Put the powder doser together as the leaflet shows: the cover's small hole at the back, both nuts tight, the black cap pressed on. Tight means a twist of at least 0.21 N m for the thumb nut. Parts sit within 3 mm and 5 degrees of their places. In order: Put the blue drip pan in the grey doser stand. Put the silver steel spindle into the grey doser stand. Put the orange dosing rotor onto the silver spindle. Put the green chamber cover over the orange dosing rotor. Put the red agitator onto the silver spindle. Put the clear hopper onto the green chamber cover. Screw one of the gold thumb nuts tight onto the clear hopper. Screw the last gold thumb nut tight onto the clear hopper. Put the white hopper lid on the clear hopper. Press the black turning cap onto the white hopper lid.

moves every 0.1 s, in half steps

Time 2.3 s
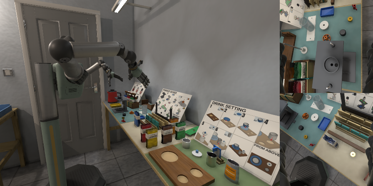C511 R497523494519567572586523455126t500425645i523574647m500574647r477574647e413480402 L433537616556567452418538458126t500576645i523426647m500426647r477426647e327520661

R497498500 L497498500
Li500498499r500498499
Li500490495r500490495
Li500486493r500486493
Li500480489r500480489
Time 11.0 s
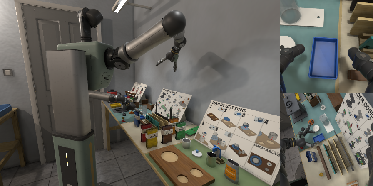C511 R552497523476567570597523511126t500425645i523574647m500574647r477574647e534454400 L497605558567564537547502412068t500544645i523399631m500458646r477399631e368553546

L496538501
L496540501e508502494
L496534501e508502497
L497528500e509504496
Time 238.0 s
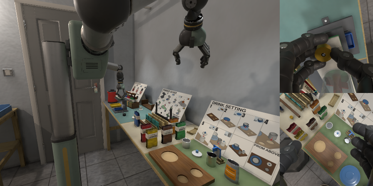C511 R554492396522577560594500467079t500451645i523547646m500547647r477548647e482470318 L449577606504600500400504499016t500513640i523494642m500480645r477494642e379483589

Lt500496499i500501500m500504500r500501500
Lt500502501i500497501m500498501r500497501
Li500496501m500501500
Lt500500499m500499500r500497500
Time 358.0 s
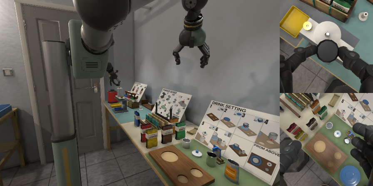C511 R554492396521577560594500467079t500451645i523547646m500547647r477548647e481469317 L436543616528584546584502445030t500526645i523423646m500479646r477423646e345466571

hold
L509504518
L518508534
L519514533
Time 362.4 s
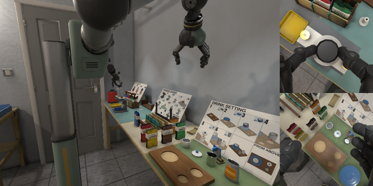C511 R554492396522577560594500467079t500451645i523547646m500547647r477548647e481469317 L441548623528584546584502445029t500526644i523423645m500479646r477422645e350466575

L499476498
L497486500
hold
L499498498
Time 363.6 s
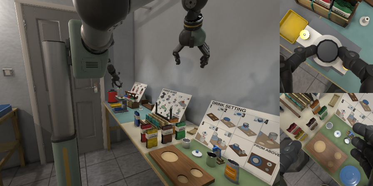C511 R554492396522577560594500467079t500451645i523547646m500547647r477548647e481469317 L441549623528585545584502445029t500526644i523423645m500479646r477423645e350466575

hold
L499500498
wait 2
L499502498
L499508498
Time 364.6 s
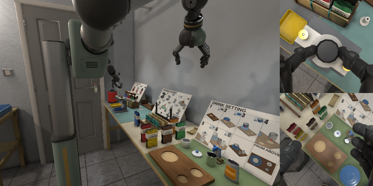C511 R554492396522577560594500467079t500451645i523547646m500547647r477548647e481468317 L441551623529584546584501445026t500524644i523423645m500481645r477423645e351466576

L494516499t500479493m500531485
Lt500477491m500535481
Lt500474489m500539478
Lt500473488m500541476
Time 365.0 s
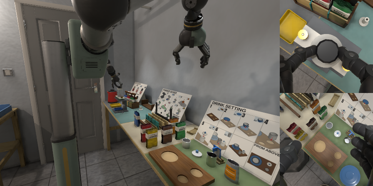C511 R554492396522577561594500467079t500451645i523547646m500547647r477548647e481469317 L441551623529584546584501446026t500524644i523423645m500480646r477423645e351466575

hold
L494510499
L494506499
L496502501
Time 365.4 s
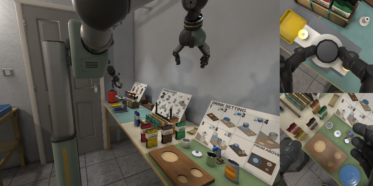C511 R554492396522577560594500467079t500451645i523547646m500547647r477548647e481469317 L441551623529584546584501446027t500525644i523423645m500480646r477423645e351466575

L497498500
L497494500
L496492498t500474490m500539479r500500501
L496492498t500480493i500502501m500531485r500502501
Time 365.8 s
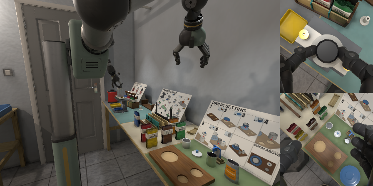C511 R554492396521577560594500467079t500451645i523547646m500547647r477548647e481469317 L441551623528584545584501445028t500525644i523423645m500480646r477423645e351466575

Lt500487497i500504501m500523491r500504502
Lt500488497i500502501m500521492r500502501
Li500499500
Lt500486496i500498499m500520492r500498499
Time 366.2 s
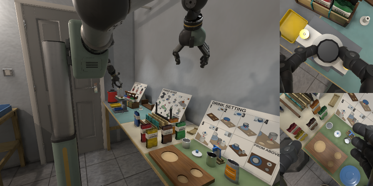C511 R554492396522577560594500467079t500451645i523547646m500547647r477548647e481469317 L441550623528584546584502445029t500526645i523425646m500480646r477425646e350466575

hold
L499494498
L499486498
L499482498
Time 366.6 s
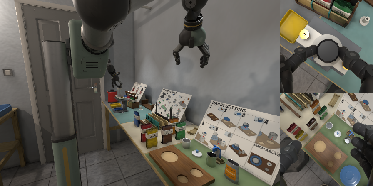C511 R554492396522577560594500467079t500451645i523547646m500547647r477548647e481469317 L441549623528584546584502445029t500526645i523424646m500480646r477423645e350466575

L499486498
L500490497
L503494498
L503498498
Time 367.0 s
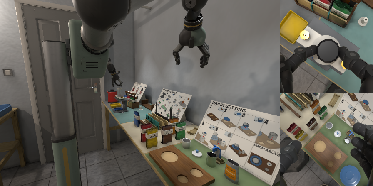C511 R554492396522577560594500467079t500451645i523547646m500547647r477548647e481469317 L441547623528584546584502445029t500526645i523424645m500480646r477423645e351466575

L500500497
hold
hold
hold
hold
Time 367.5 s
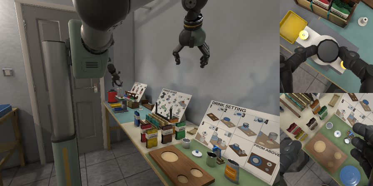C511 R554492396522577560594500467079t500451645i523547646m500547647r477548647e481469317 L442547622528584546584502445029t500526645i523424645m500480646r477423645e351466576

L494500502e496506498
L492504503e496508495
L494506502
L496510501
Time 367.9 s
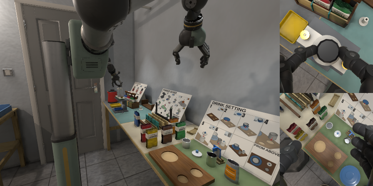C511 R554492396522577560594500467079t500451645i523547646m500547647r477548647e481469317 L441548623528584546584502445029t500526645i523424645m500480646r477423645e350467575

L497510500
L499510498
L499510498
L499510498
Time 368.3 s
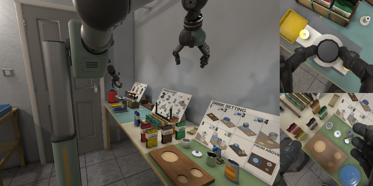C511 R554492396522577560594500467079t500451645i523547646m500547647r477548647e481469317 L441550623528584546584502445029t500526645i523424645m500480646r477423645e351467575

hold
hold
Lt500483495i500499500m500524490r500499500
L497502500t500486496m500520492
Lt500495499m500507498r500501500
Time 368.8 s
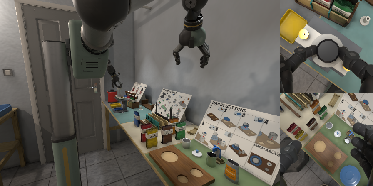C511 R554492396522577560594500467079t500451645i523547646m500547647r477548647e481469317 L441551623528584546584501445029t500526645i523423645m500480646r477422645e351467575

Lt500501500i500501500m500499500r500501500
hold
Lt500502500
Lt500502500m500501500
Lt500504500i500498499m500498500r500498499
Lt500507501i500490495m500493500r500490495
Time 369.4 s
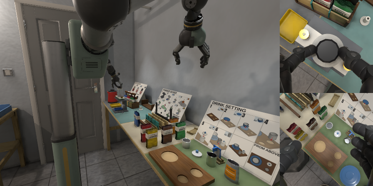C511 R554492396522577560594500467079t500451645i523547646m500547647r477548647e481469317 L441551623528584546584501445033t500528644i523424645m500477646r477423645e350467575

Lt500507501i500483491m500492500r500483491
L499498498t500504500
L499496498t500499500i500485490r500487491
L497486500i500489492m500499500r500490492
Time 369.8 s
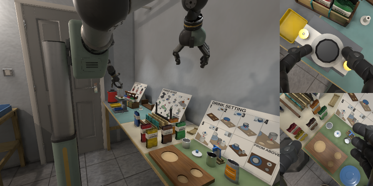C511 R554492396521577560594500467079t500451645i523547646m500547647r477548647e481469317 L441551623528584546584502445046t500533645i523406636m500470646r477406636e351467575

L497476500m500501500r500492494
L499472498i500496497r500495496
L499474498
L497484500i500499499
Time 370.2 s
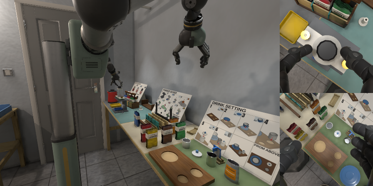C511 R554492396522577560594500467079t500451645i523547646m500547647r477548647e481469317 L441546623528584546584502445044t500532645i523398630m500470646r477398630e350466575

hold
hold
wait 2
Lt500496500m500503500
L499498498t500495500m500505500
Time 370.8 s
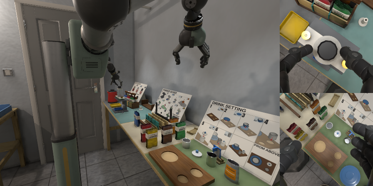C511 R554492396522577560594500467079t500451645i523547646m500547647r477548647e481469317 L441546623528584546584502445042t500531645i523399630m500471646r477398630e350466575

Lt500495500
Lt500495500m500505500
Lt500495500m500505500
Lt500495500
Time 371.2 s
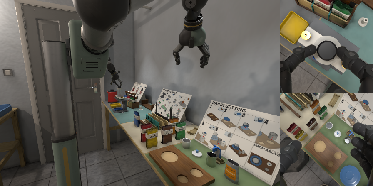C511 R554492396522577560594500467079t500451645i523547646m500547647r477548647e481469317 L441546623528584546584502445029t500524645i523399630m500478646r477398630e350466575

Lt500495500m500504500
Lt500495500m500504500
Lt500495500m500504500
Lt500495500m500504500
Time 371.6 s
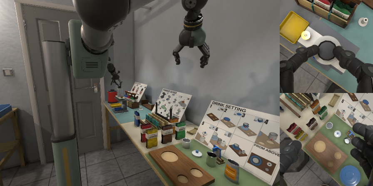C511 R554492396522577560594500467079t500451645i523547646m500547647r477548647e481469317 L441546623528584546584502445019t500519645i523399630m500482646r477398630e350466575

Lt500495500m500504500
Lt500495500m500504500
Lt500495500m500501500
Lt500495498i500500499m500508497r500501501
Li500501501r500504503
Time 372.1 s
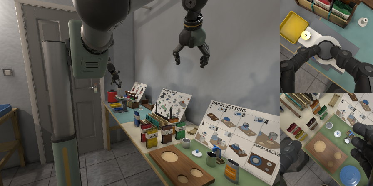C511 R554492396522577560594500467079t500451645i523547646m500547647r477548647e481469317 L441545623528584546584502445014t500515645i523399631m500483647r477398630e350466575

Li500501501
Lt500495498m500508498r500504503
L499500498i500501500r500503502
L500500497t500497499i500501500r500502502
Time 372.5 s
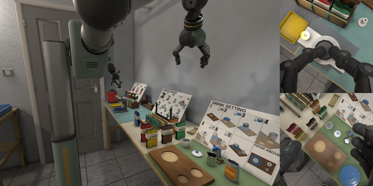C511 R554492396521577560594500467079t500451645i523547646m500547647r477548647e481469317 L441545623528584546584502445002t500512644i523401633m500492644r477403633e350466575

L499502498
L497504500i500502502
L497508500i500502502
L496512501
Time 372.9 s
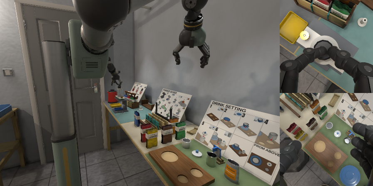C511 R554492396522577560594500467079t500451645i523547646m500547647r477548647e481469317 L442546622529584546584501445000t500511643i523403634m500493644r477404634e350466575

L495516504
L496520505t500497499m500501500
L495526506
L493530508500500503500
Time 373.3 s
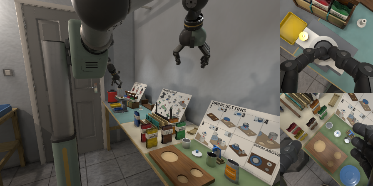C511 R554492395522577561594500467079t500451645i523547646m500547647r477548647e481469317 L442546623529584546584501445000t500512643i523404634m500494643r477404635e350466575

L492536509
L490540510
hold
hold
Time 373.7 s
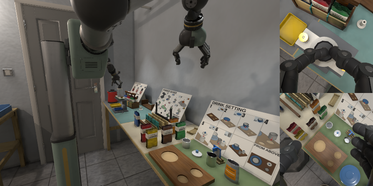C511 R553492395522576561594500467079t500451645i523547646m500547647r477548647e481469317 L442547623530583547584501445000t500513644i523404634m500496640r477404635e350466575

Lt500493499i500502501m500500503r500501501
Lt500492498i500502502m500501502r500502501
L491528504i500502502m500502502r500501501
L490518503t500491497i500503502m500504501r500501501
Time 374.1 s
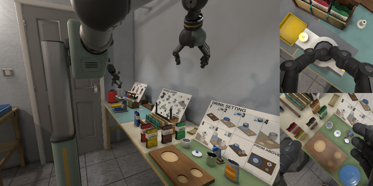C511 R553492395522577561594500467079t500451645i523547646m500547647r477548647e481469317 L442547623530583547584501445000t500513644i523405636m500496641r477405636e350466575

L491508502t500490497i500499499m500505500r500502501
L493496498i500498499m500505499r500499499e500506500
L493492498t500489496i500501501m500506498r500499499
Lt500489495i500502501m500507497r500503502
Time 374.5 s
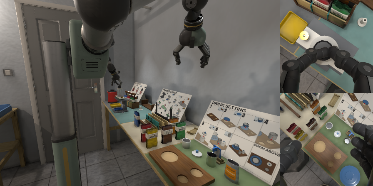C511 R554492396521577560594500467079t500451645i523547646m500547647r477548647e481469317 L442546623528584546584502445000t500512644i523405635m500498642r477405636e350467575

Lt500488494i500501500m500508496
Lt500502501i500490491m500492505r500492493
Li500488490m500495505
Lt500502501m500497504
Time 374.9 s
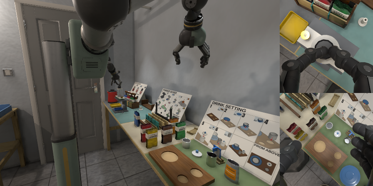C511 R554492396522577560594500467079t500451645i523547646m500547647r477548647e481469317 L441546622528584546584502445001t500512645i523405635m500494645r477401632e350467575

Lt500502500i500495496m500494501
Lt500505500m500489501
Lt500510500i500496496m500483501
Lt500511500m500480501
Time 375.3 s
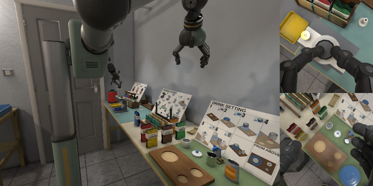C511 R554492396521577560594500467079t500451645i523547646m500547647r477548647e481469317 L441546623528584546584502445012t500517645i523400632m500487646r477398629e350467575

Lt500511500i500497497m500477500
Lt500511500i500498498m500477499
Lt500509500m500493500
Lm500502501
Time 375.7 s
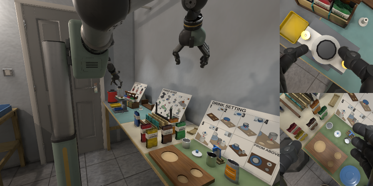C511 R554492396522577560594500467079t500451645i523547646m500547647r477548647e481469317 L441546623528584546584502445046t500528645i523402633m500464646r477398629e350467575

Lt500503500i500498498m500506501
hold
hold
L497506500i500497498
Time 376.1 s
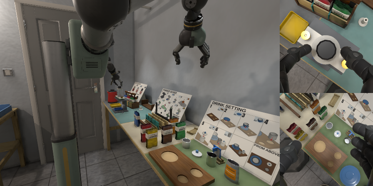C511 R554492396522577560594500467079t500451645i523547646m500547647r477548647e481469317 L441546623528584546584502445045t500532645i523404635m500469647r477398629e350467575

L497516500
L497522500i500496497
L497522500i500495496
L497512500
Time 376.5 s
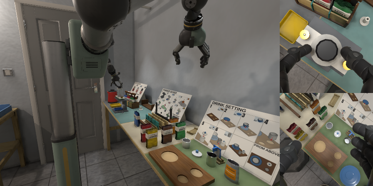C511 R554492396522577560594500467079t500451645i523547646m500547647r477548647e481469317 L441549623528584546584502445045t500532645i523400632m500469647r477398629e351466575

hold
hold
hold
Lt500498500m500502500
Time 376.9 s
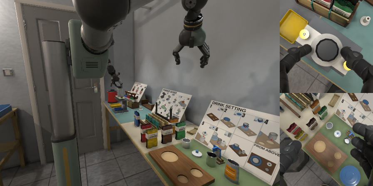C511 R554492396522577560594500467079t500451645i523547646m500547647r477548647e481469317 L441550623528584546584502445045t500532645i523397629m500469647r477398629e351466575

Lt500494500m500506500
Lt500491500m500509500
Lt500489500m500511500
Lt500498499m500503499
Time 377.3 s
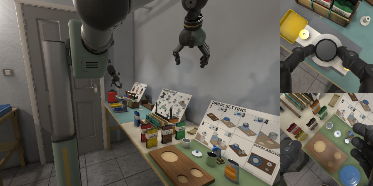C511 R554492396521577560594500467079t500451645i523547646m500547647r477548647e481469317 L441550623528584546584502445032t500525646i523397629m500476647r477398629e351466575

Lt500493498i500503502m500512496r500502502
Lt500488495i500506505m500521492r500504504
Lt500484494i500506505m500524490r500506505
Li500506505m500523491r500506505
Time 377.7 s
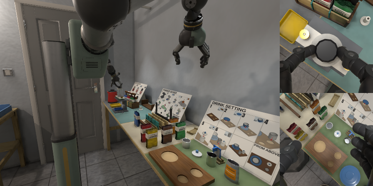C511 R554492396522577560594500467079t500451645i523547646m500547647r477548647e481469317 L441551623528584546584502445029t500524644i523403634m500477646r477402633e351466575

L499498498t500484495i500506505m500524491r500506505
Li500507505r500507505
Li500507504r500507505
Li500506504r500507504
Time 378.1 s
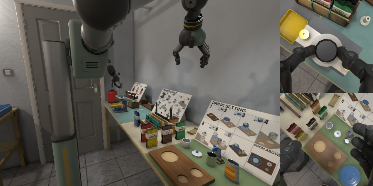C511 R554492396522577560594500467079t500451645i523547646m500547647r477548647e481469317 L441551623528584546584502445029t500524644i523411640m500477646r477410639e351466575

Li500506504r500507504
Li500507504r500507504
Li500503502r500507504
hold
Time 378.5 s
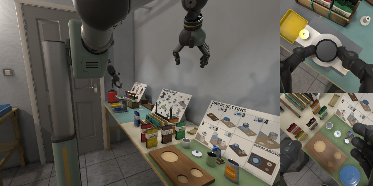C511 R554492396522577560594500467079t500451645i523547646m500547647r477548647e481469317 L441551623528584546584502445029t500524644i523416643m500477646r477418643e351466575

Li500501500r500504502
L499494498i500500499
L499490498i500501500
Li500503501r500502500
Li500505502
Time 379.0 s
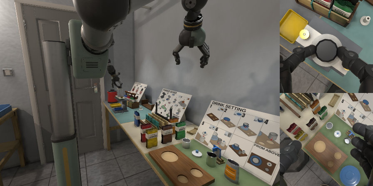C511 R554492396522577560594500467079t500451645i523547646m500547647r477548647e481469317 L441550623528584546584502445030t500525645i523417643m500477646r477421645e351466575

hold
hold
L498498497t500492497i500500501m500512496
L498500497t500499500i500498499m500501500
